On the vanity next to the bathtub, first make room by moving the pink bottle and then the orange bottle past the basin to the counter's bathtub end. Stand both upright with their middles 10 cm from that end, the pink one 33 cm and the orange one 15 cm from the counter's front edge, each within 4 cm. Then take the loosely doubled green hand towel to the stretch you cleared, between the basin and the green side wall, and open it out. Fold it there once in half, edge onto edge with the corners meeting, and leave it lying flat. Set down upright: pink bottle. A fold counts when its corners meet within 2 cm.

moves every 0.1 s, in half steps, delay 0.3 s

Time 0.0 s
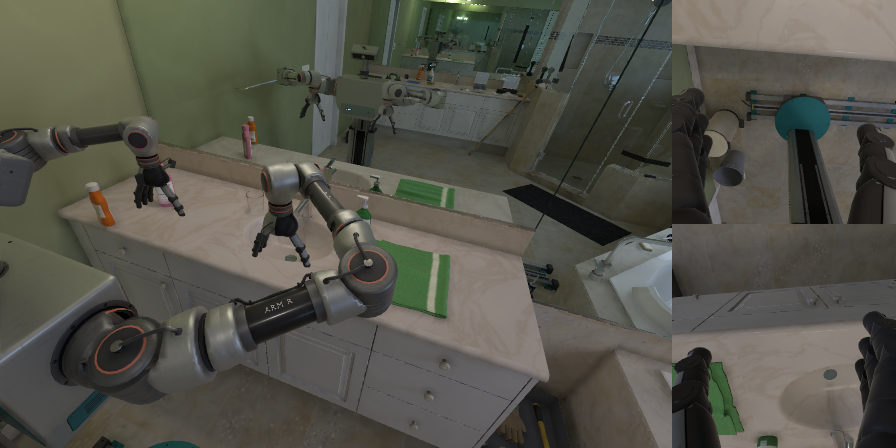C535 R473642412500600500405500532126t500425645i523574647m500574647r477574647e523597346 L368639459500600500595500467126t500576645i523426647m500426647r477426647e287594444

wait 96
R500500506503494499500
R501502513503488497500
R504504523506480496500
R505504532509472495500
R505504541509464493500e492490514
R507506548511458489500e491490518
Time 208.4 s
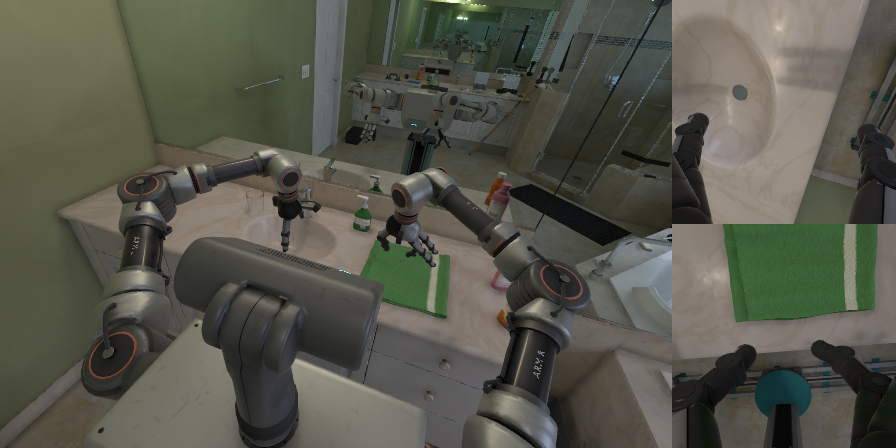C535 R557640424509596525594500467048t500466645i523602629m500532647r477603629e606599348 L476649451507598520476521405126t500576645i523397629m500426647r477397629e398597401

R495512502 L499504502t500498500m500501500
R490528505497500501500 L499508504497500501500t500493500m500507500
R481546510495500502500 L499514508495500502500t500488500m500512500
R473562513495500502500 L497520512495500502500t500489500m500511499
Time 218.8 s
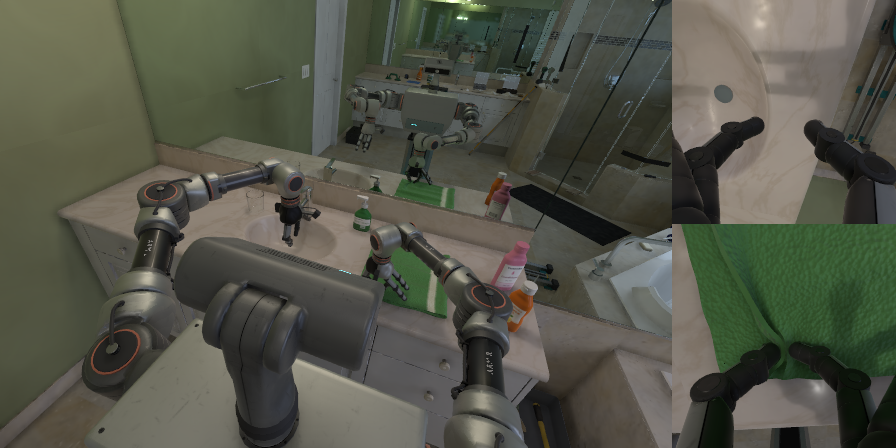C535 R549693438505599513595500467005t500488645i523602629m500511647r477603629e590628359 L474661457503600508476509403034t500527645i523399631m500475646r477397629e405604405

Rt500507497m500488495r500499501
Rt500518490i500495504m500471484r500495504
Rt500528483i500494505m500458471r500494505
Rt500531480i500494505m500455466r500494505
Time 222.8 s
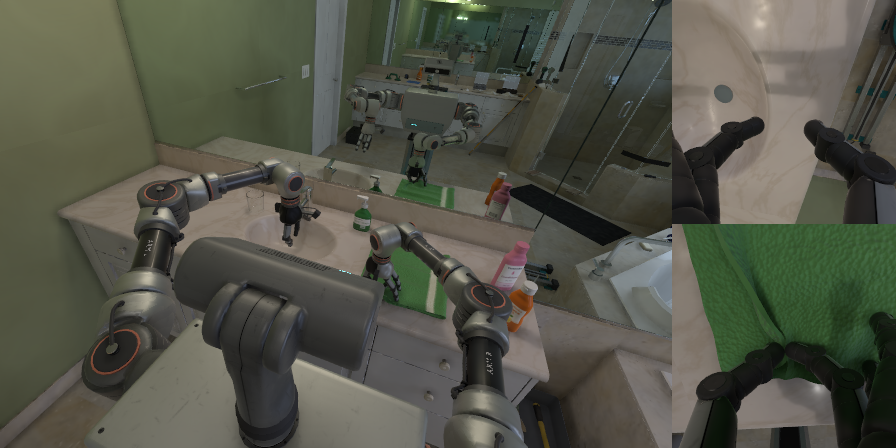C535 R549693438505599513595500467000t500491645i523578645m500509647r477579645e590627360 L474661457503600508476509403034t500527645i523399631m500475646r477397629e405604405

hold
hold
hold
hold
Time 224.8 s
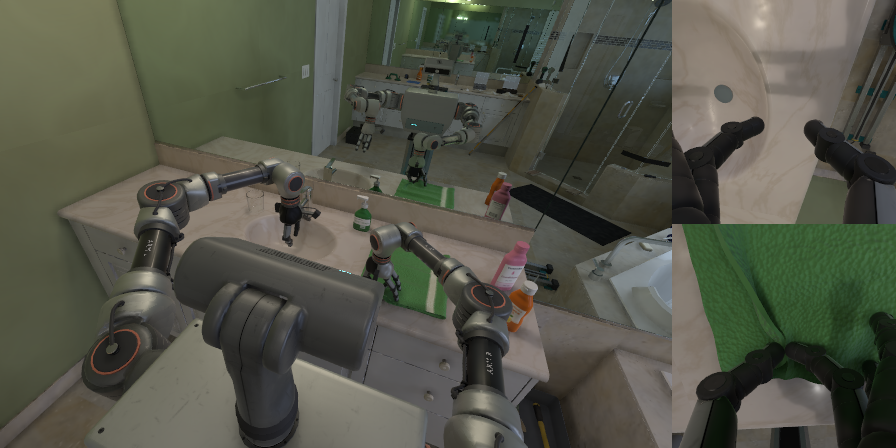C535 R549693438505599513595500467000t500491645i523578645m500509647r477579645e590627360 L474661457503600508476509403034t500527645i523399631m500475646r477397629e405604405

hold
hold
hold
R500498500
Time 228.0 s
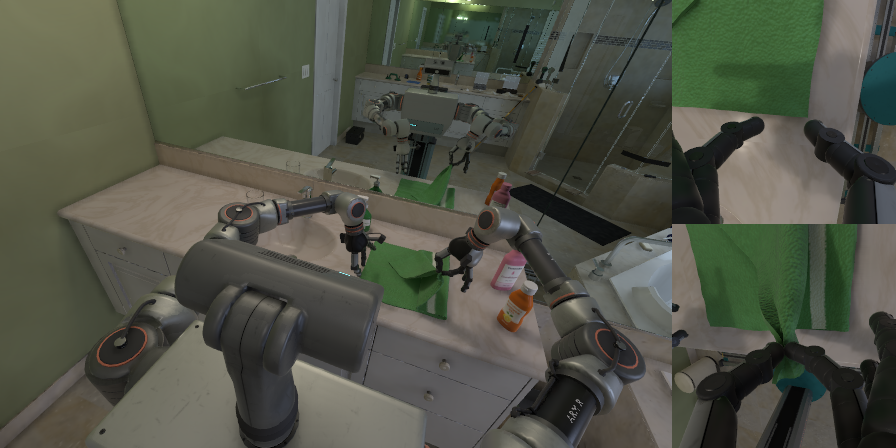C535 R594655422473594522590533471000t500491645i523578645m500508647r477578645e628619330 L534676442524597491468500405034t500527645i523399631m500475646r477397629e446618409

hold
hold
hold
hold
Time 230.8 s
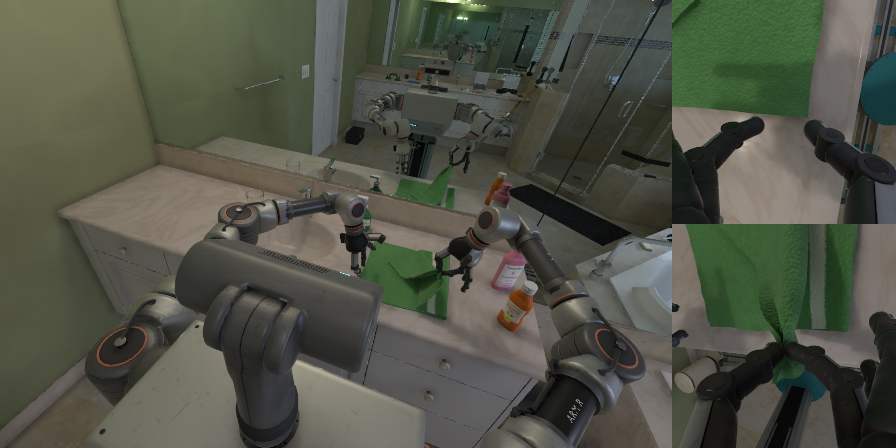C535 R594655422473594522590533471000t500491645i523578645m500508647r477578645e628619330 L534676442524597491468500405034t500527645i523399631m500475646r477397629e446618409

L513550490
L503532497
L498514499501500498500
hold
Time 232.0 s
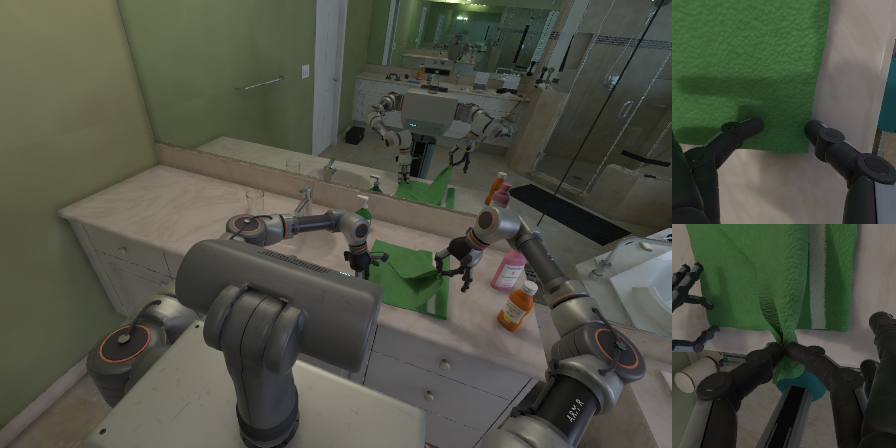C535 R594655422473594522590533471000t500491645i523578645m500508647r477578645e628619330 L539692438525597492467500405034t500527645i523399631m500475646r477397629e450626408

L500506500
L499510502
L500510500
L500510500
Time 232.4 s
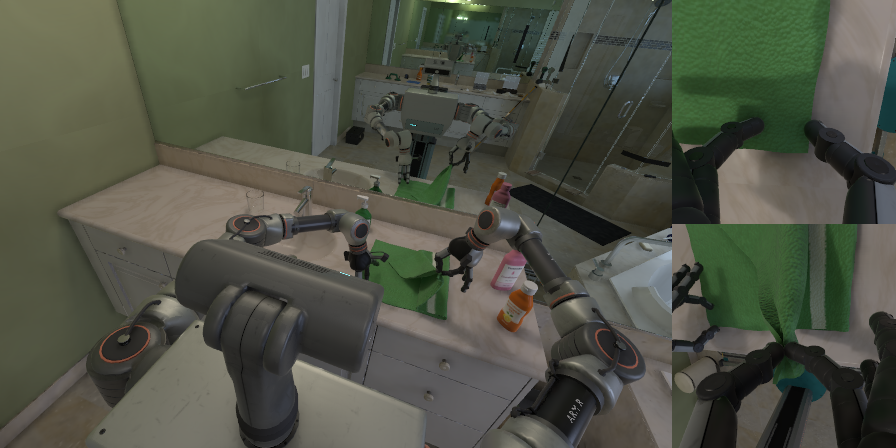C535 R594655422473594522590533471000t500491645i523578645m500508647r477578645e628619330 L539692438525596492467500405034t500527645i523399631m500475646r477397629e450626408

L500512500
L500512500
L500510500
L500500500
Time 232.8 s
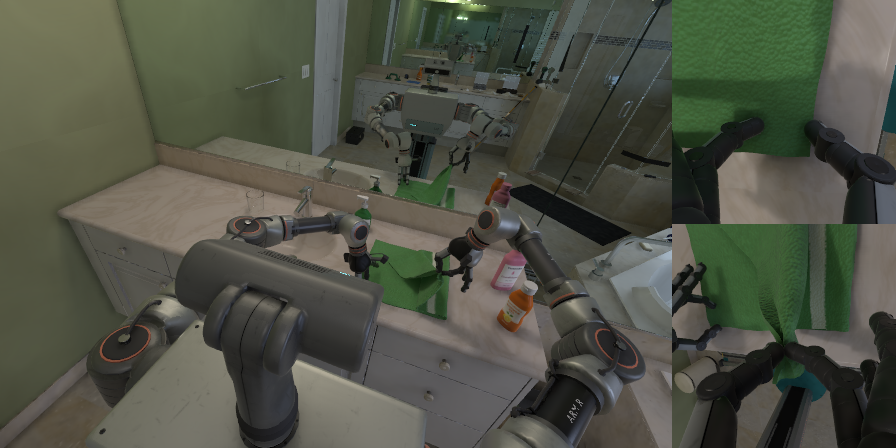C535 R594655422473594522590533471000t500491645i523578645m500508647r477578645e628619330 L539694438525596492467500405034t500527645i523399631m500475646r477397629e450628408

hold
Lt500501500
Lm500499501
hold
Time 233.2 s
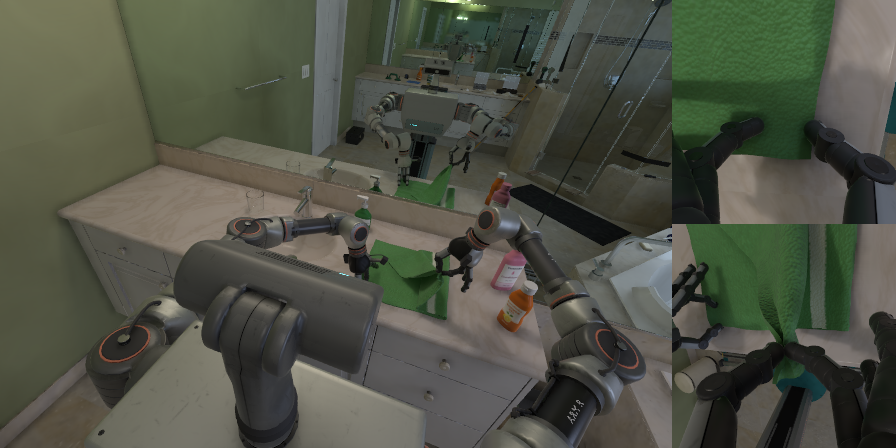C535 R594655421473594522590533471000t500491645i523578645m500508647r477578645e628619330 L539695438525596492467500405034t500527645i523399631m500475646r477397629e450628408

hold
hold
hold
hold
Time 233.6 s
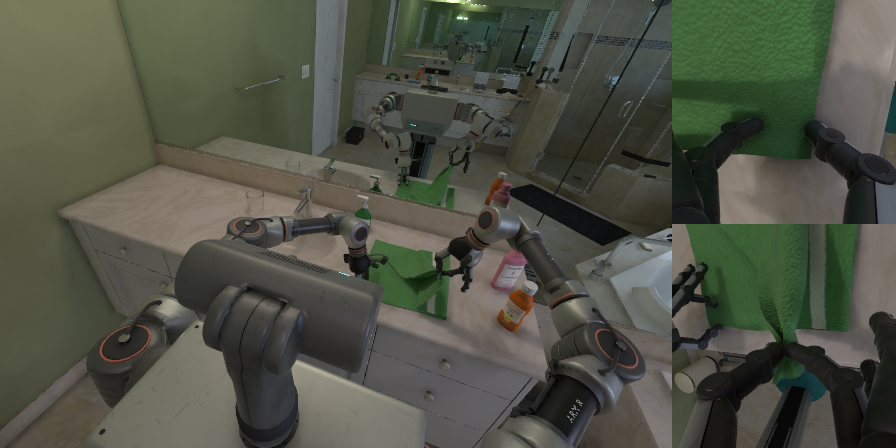C535 R594655421473594522590533471000t500491645i523578645m500508647r477578645e628619330 L539695438525596492467500405035t500527645i523399631m500475647r477397629e450628408

hold
Lt500495500i500498498m500505500
hold
Lt500495500m500506500
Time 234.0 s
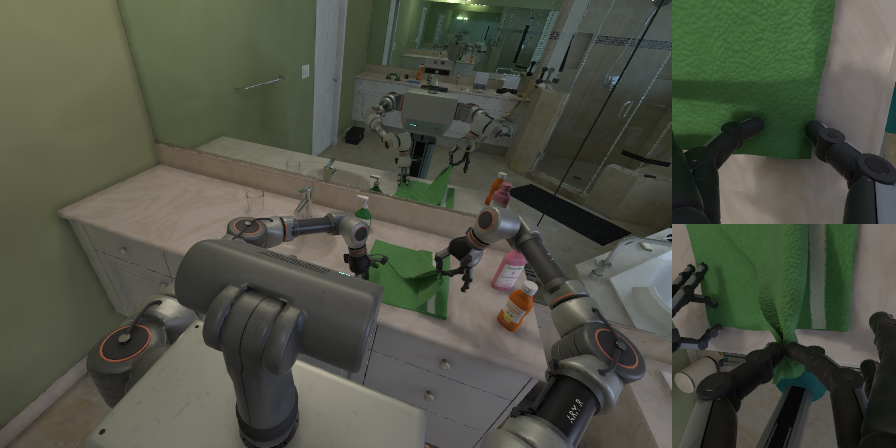C535 R594655421473594522590533471000t500491645i523578645m500508647r477578645e628619330 L539695438525596492467500405035t500527645i523399631m500475647r477397629e450628408

Lt500495500m500506500
Lt500495500m500505500
Lt500495500m500505500
Lt500495500m500505500
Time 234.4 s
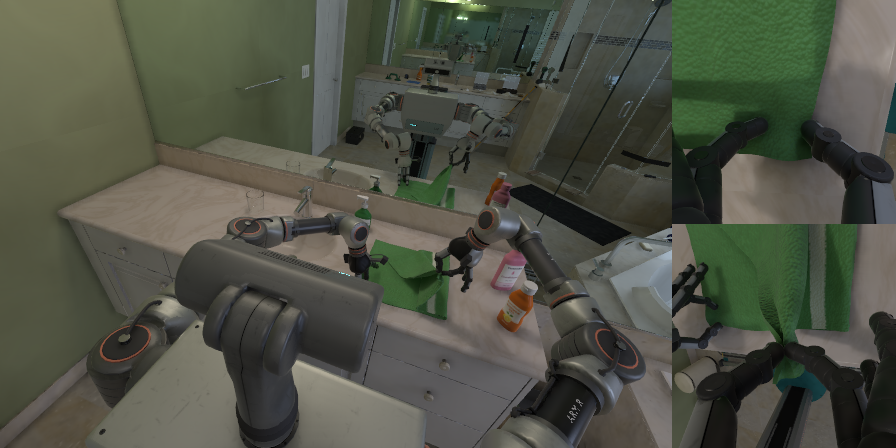C535 R594655421473594522590533471000t500491645i523578645m500508647r477578645e628619330 L539695438525596492467500405026t500523645i523400631m500479647r477397629e450628408

Lt500495500m500505500
Lt500495500m500505500
Lt500495500m500505500
Lt500495500m500505500
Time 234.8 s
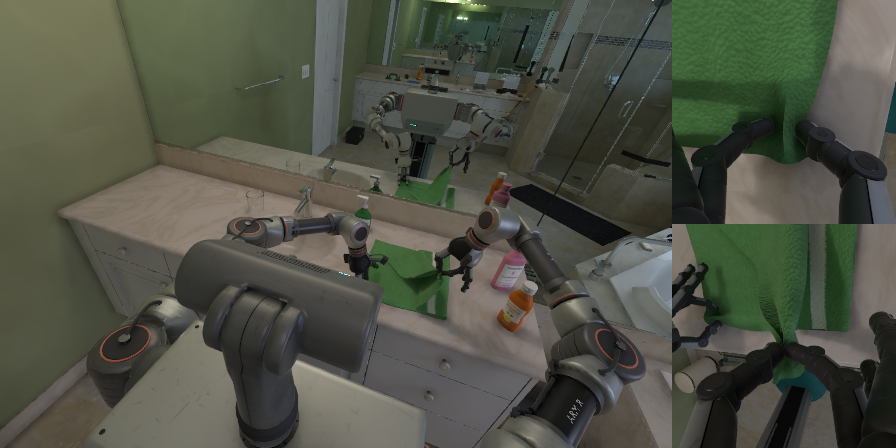C535 R594655421473594522590533471000t500491645i523578645m500508647r477578645e628619330 L539695438525596492467500405014t500518645i523400631m500485647r477397629e450628408

Lt500495500m500506500
Lt500495500m500506500
Lt500494500m500506500
Lt500493499m500502499
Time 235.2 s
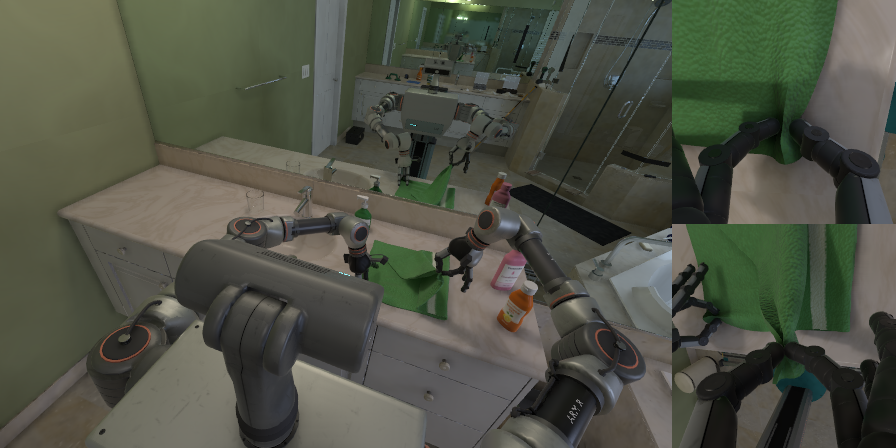C535 R594655421473594522590533471000t500491645i523578645m500508647r477578645e628619330 L539695438525596492467500405006t500513645i523400631m500490647r477397629e450628408

L500504500499500502500t500491496i500498498m500513494r500501501
L500504500t500480489i500501501m500530483r500505504
Lt500471482i500504503m500542470r500506505
Lt500469481i500506505m500545467r500506505
Li500507505r500506505
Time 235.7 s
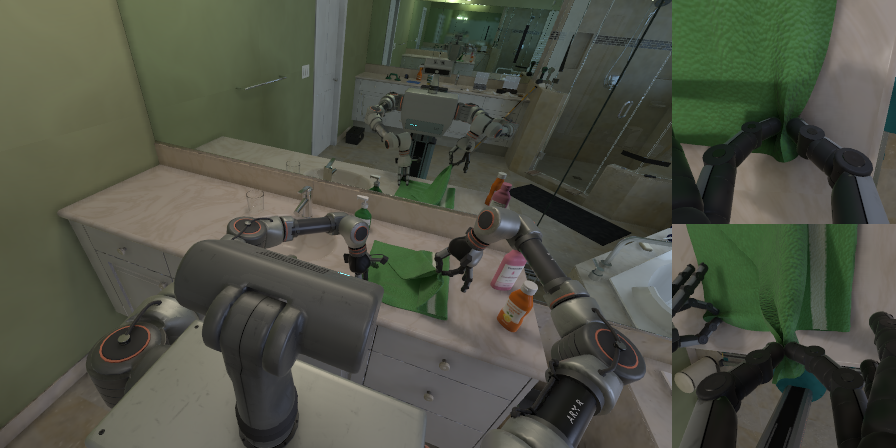C535 R594655421473594522590533471000t500491645i523578645m500508647r477578645e628619330 L539694438525597492467500405003t500511646i523400631m500490648r477398629e451628408

Li500506505r500506505
Li500506504r500507505
Li500506504r500507504
Lr500504503
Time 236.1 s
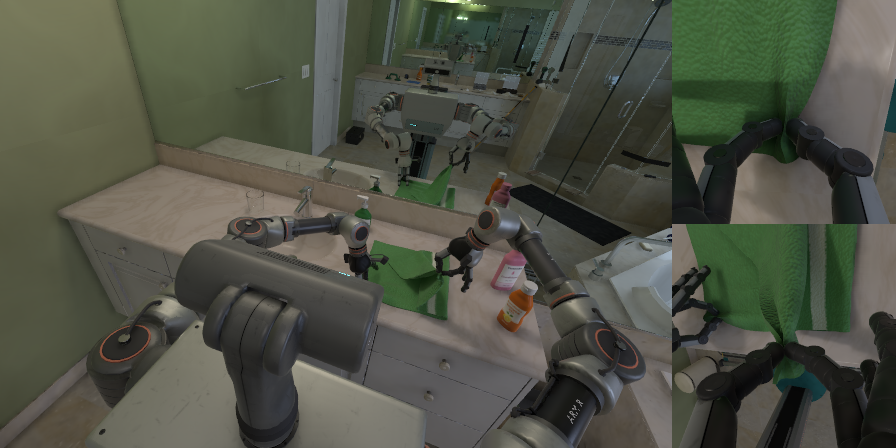C535 R594655421473594522590533471000t500491645i523578645m500508647r477578645e628619330 L539694438524597492467500405000t500510646i523407637m500492647r477405636e451628408

Li500504503r500505503
Lr500505503
Li500501500r500502501
Li500498498r500502501
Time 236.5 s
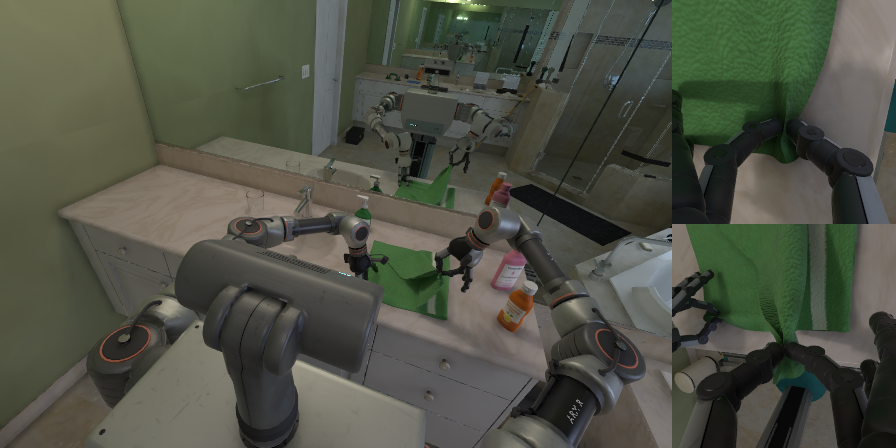C535 R594655421473594522590533471000t500491645i523578645m500508647r477578645e628619330 L539694438524597491467500405000t500510646i523412641m500492647r477412640e451628408

Lr500503501
hold
Lr500504502
Lr500505503
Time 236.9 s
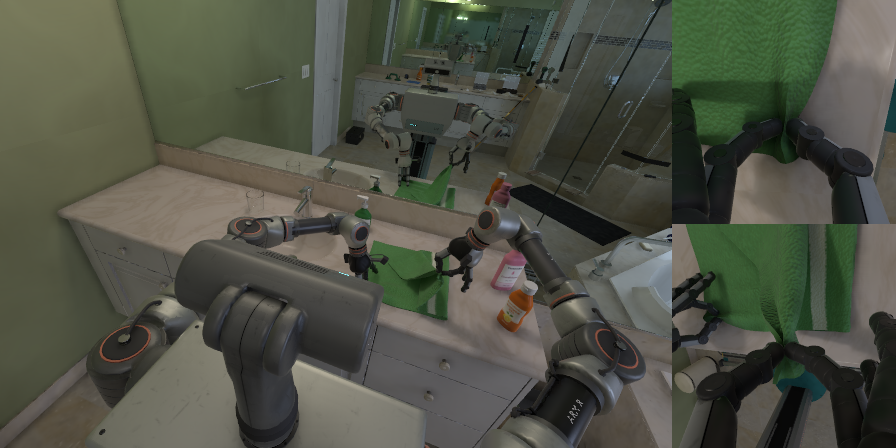C535 R594655421473594522590533471000t500491645i523578645m500508647r477578645e628619330 L539694438524597492467500405000t500510646i523416643m500492647r477414642e451628408

Lr500506503
Lr500505502
Lr500504502
Lr500504502
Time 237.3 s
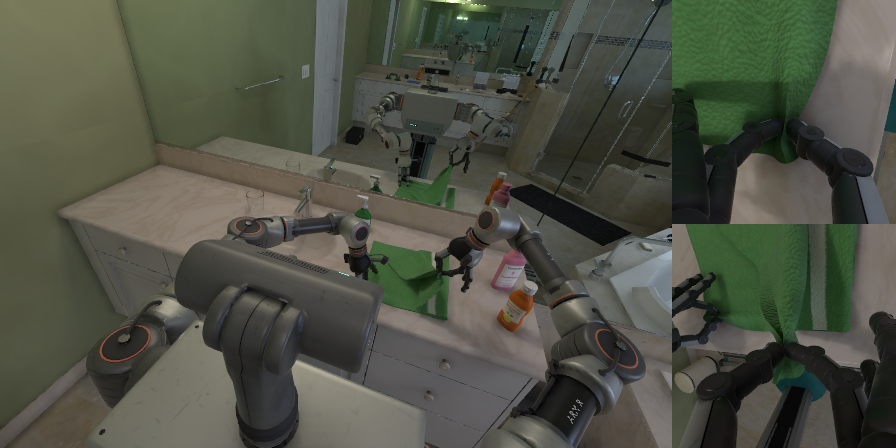C535 R594655421473594522590533471000t500491645i523578645m500508647r477578645e628619330 L539694438524597492467500405000t500510646i523416643m500492647r477416642e451628408

Lr500505502
hold
hold
hold
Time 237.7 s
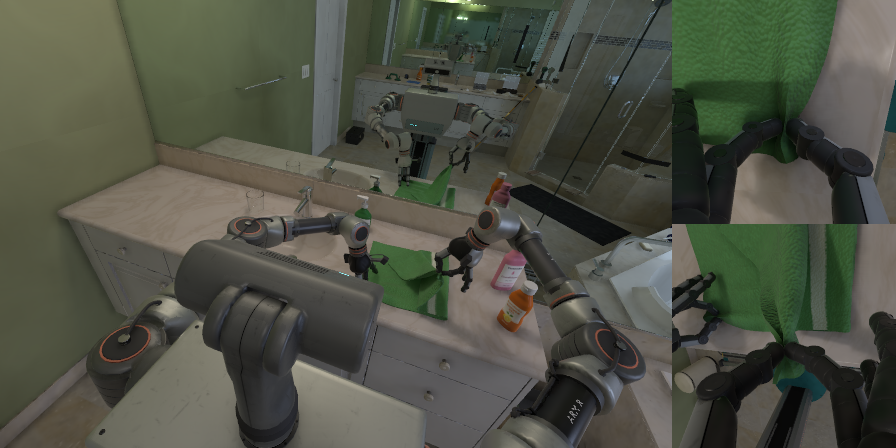C535 R594655421473594522590533471000t500491645i523578645m500508647r477578645e628619330 L539694438524597492467500405000t500510646i523416643m500492647r477417643e451628408

hold
hold
hold
hold
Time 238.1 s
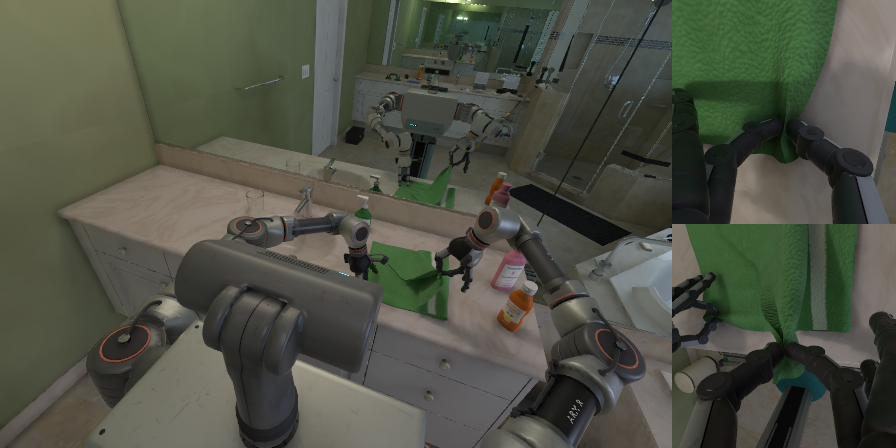C535 R594655421473594522590533471000t500491645i523578645m500508647r477578645e628619330 L539694438524597492467500405000t500510646i523416643m500492647r477419643e451628408

hold
hold
hold
hold
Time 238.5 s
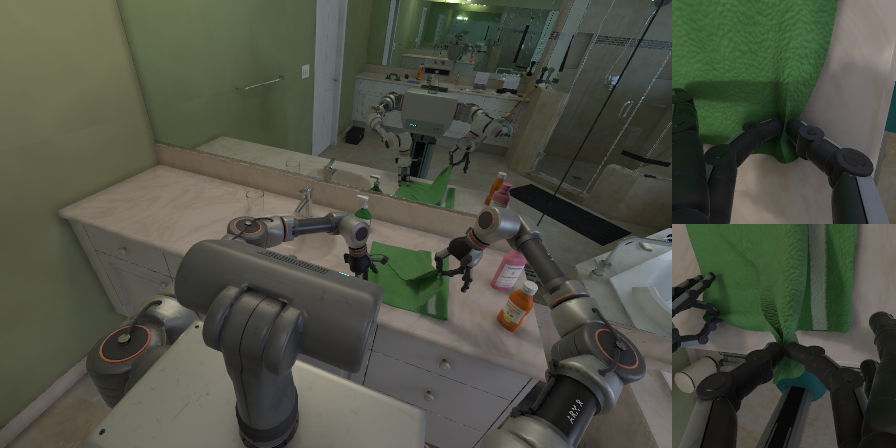C535 R594655421473594522590533471000t500491645i523578645m500508647r477578645e628619330 L539694438524597492467500405000t500510646i523416643m500492647r477419643e450628408

hold
hold
R502494501499506502500 L496492500502500501500
R503486499499512502500 L493476502504498500500
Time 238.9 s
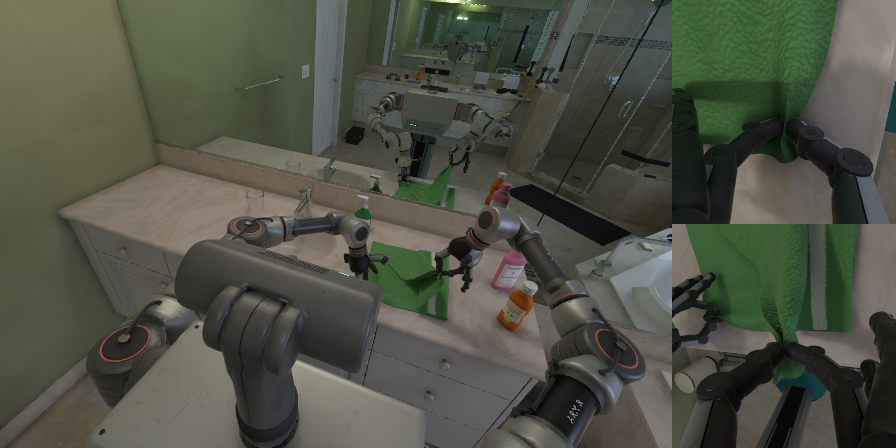C535 R594655421473594522590533471000t500491645i523578645m500508647r477578645e628619330 L539694438524597492467500405000t500510646i523416643m500492647r477419643e450628408

R503476497500520504500 L488454504508496501500
R503468497500528506500 L483434504512496503500
R506464496499532508500 L480426503514496501500
R506462496499532508500 L479422505516496502500
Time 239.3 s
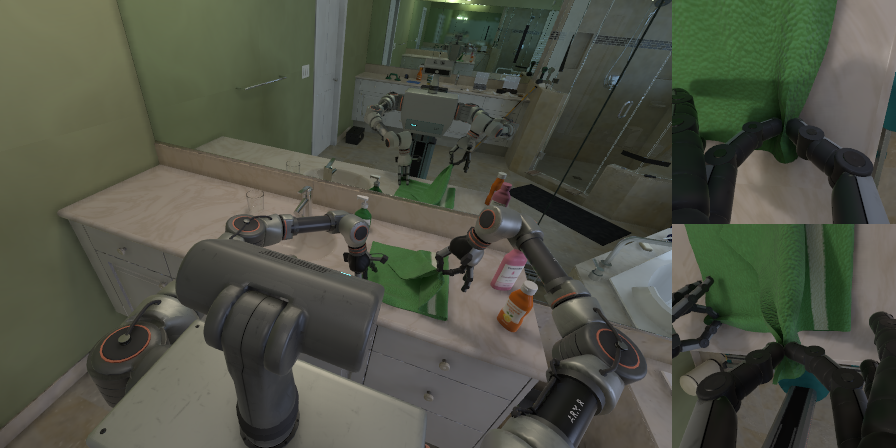C535 R594654422473594522588533466000t500491645i523578645m500508647r477578645e629619330 L538692438524597494468502405001t500510646i523416643m500492647r477421644e449626408

R505462498499534508500 L478422506516496504500
R505460498499534508500m500458468 L481422505514494503500
R506460496499534508500 L479422505514494501500m500544467
R506462496499534508500 L479422505516496502500
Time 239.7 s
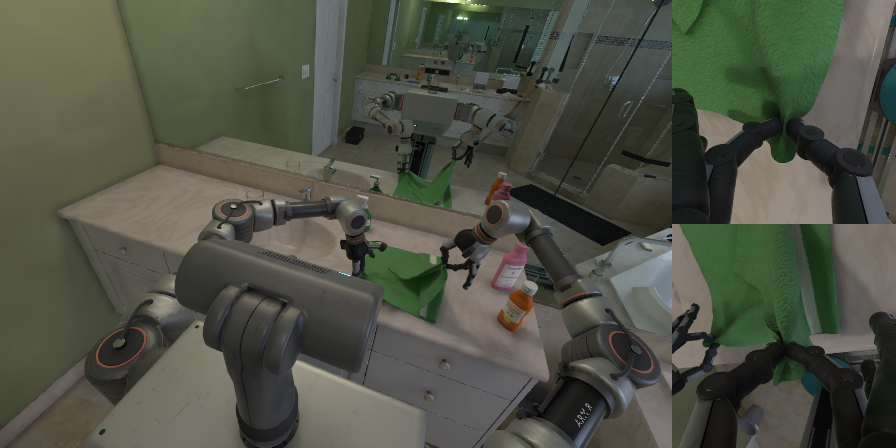C535 R595646421474592528576538447000t500491645i523578645m500507647r477578645e630616327 L534676440523597506471513405001t500510646i523416643m500492647r477422645e442614409

R506462496501532509500 L471426508516494502500
R506464496502528507500 L459430512516494504500t500470481e466448489
R506464496504524506500 L446434517517494505500e454448486
R507464494508522507500 L434438521518494503500e444452484
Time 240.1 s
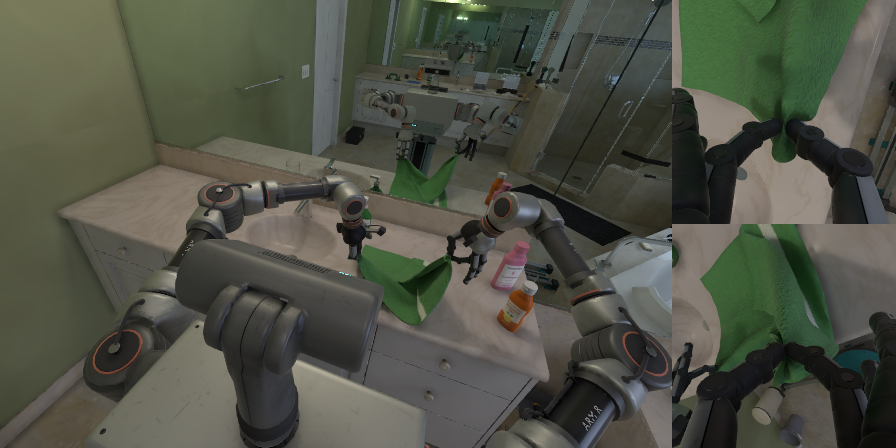C535 R597636420477591535554542427000t500492645i523578645m500507647r477578645e632611324 L528657441521596521475526407001t500510646i523416643m500492647r477422645e435599407

R506464491510520508500 L427440523518494503500e438462484
R506464491510518508500 L424440524517492505500
R506464491510518508500 L424442524517492505500
R507466492510520508500 L424442524518492503500
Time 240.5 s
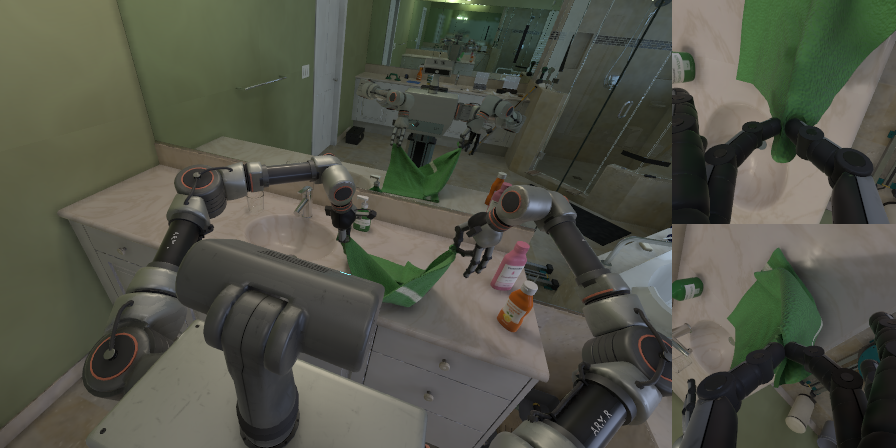C535 R598629419479588542538547420000t500492645i523578645m500507647r477578645e633609321 L517644445518593533479536409000t500510645i523416643m500492647r477422645e427591405

R507466494510520508500 L424442524518492503500
R505464493510518508500 L424442524517494505500
R506464491510518508500 L424442524517494505500
R506466491510518508500 L426442524518492503500
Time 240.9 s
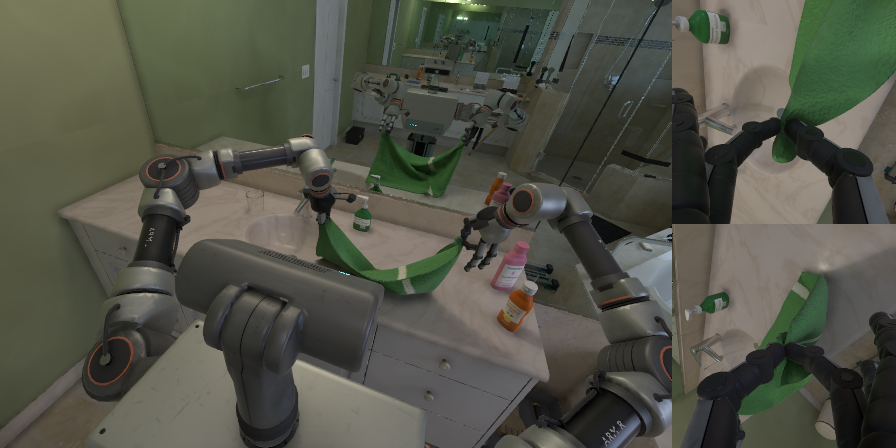C535 R600620418481583553521556420000t500492645i523578645m500507647r477578645e636607316 L498629452513587548484550415000t500509645i523416643m500491647r477422645e409583399

R507468492508518507500 L428444523518492503500e453482471
R505470493508518507500 L434448521516494504500e459484473
R502476494507514505500 L451462515512494503500e471490482
R503484497504508501500 L468476511507496503500
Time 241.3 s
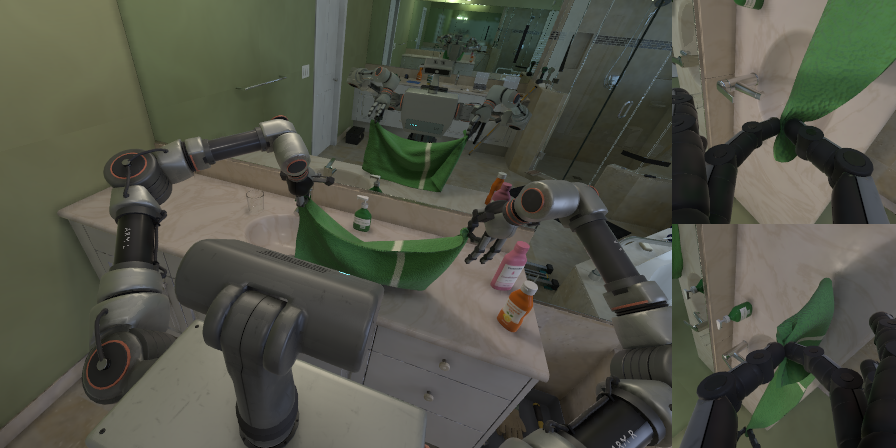C535 R601613416484578560508562422000t500492645i523578645m500507647r477578645e638606312 L483617457509580559486560421000t500509645i523416643m500491648r477422645e400581395

R503494499502504501500 L484488507504498501500
hold
R502500501
hold
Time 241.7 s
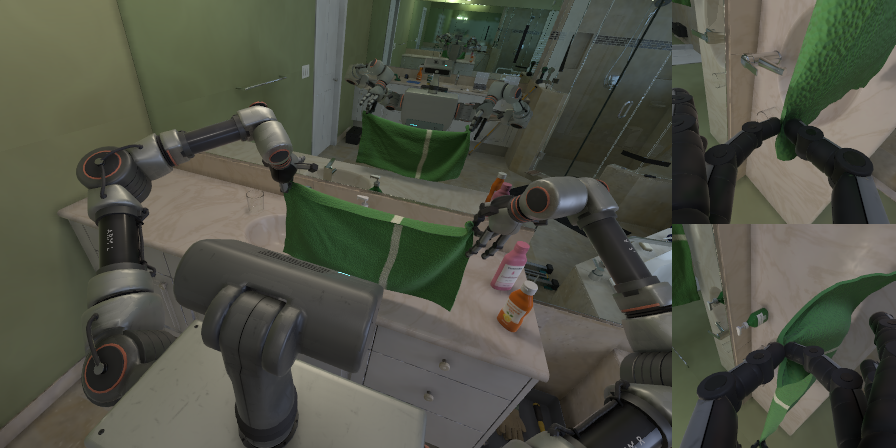C535 R602607415488575565497566425000t500492645i523578645m500507647r477578645e638604310 L471608460505574567488567427000t500509645i523416643m500491648r477422645e392579390

hold
hold
hold
hold
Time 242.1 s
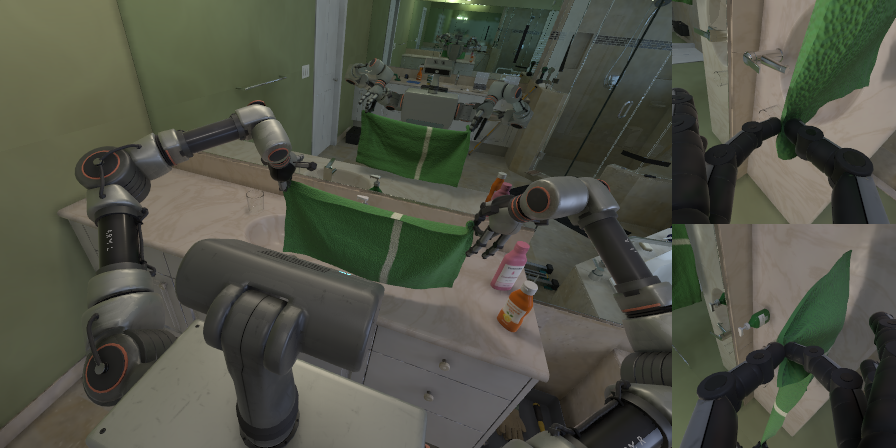C535 R602607415488574566497566425000t500492645i523578645m500507647r477578645e638604310 L471608461505574567488567427000t500509645i523416643m500491648r477422645e392578390

hold
hold
hold
hold
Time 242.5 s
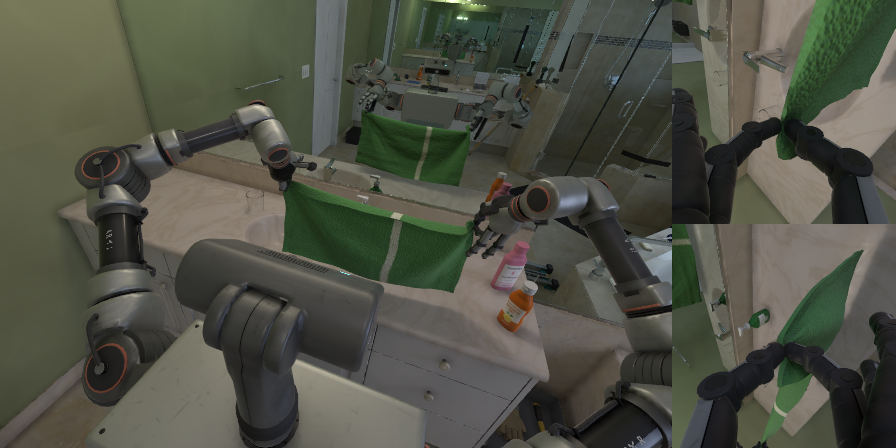C535 R602608415488574566497566425000t500492645i523578645m500507647r477578645e638604310 L471608461505574567488567427000t500509645i523416643m500491648r477422645e392578390

hold
hold
hold
hold
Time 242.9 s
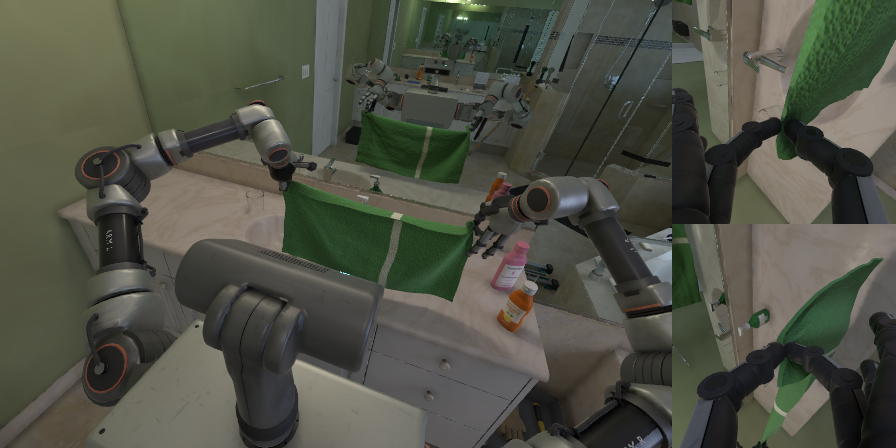C535 R602608415488574566497566425000t500492645i523578645m500507647r477578645e638604310 L471608461505574567488567427000t500509645i523416643m500491648r477422645e392578390

hold
hold
hold
hold
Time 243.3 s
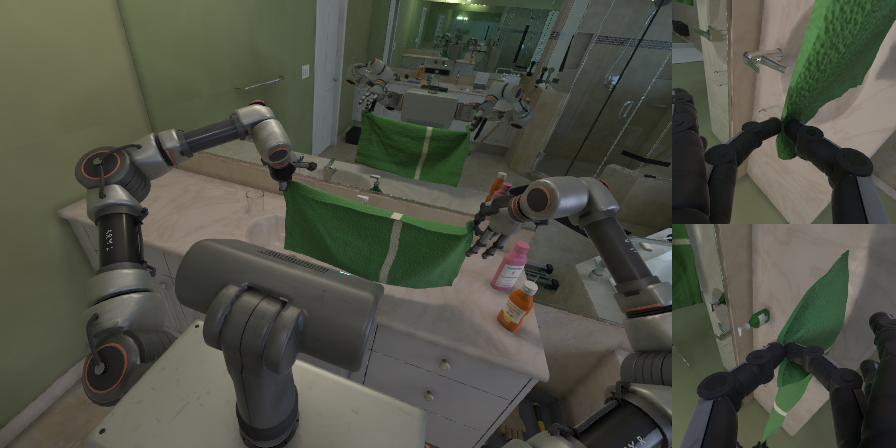C535 R602608415488574566497566425000t500492645i523578645m500507647r477578645e638604310 L471608461505574567488567427000t500509645i523416643m500491648r477422645e392578390

hold
hold
hold
hold
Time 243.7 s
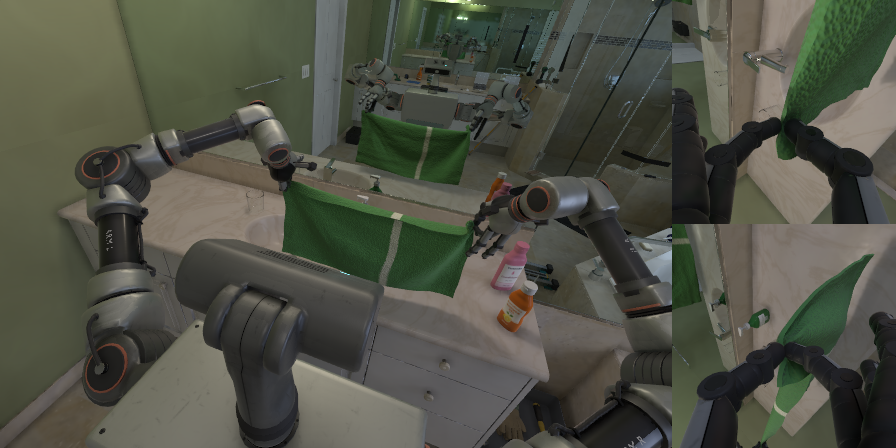C535 R602608415488574566497566425000t500492645i523578645m500507647r477578645e638604310 L471608461505574567488567427000t500509645i523416643m500491648r477422645e392578390

hold
hold
hold
hold
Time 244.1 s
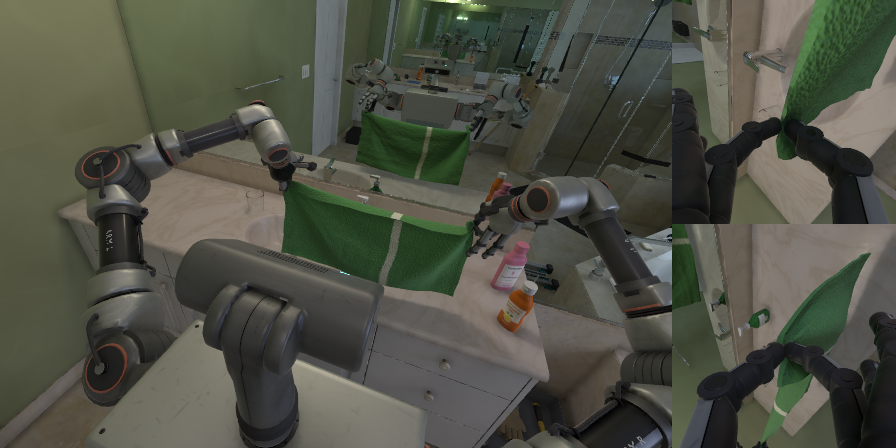C535 R602608415488574566497566425000t500492645i523578645m500507647r477578645e638604310 L471608461505574567488567427000t500509645i523416643m500491648r477422645e392578390

hold
hold
hold
hold
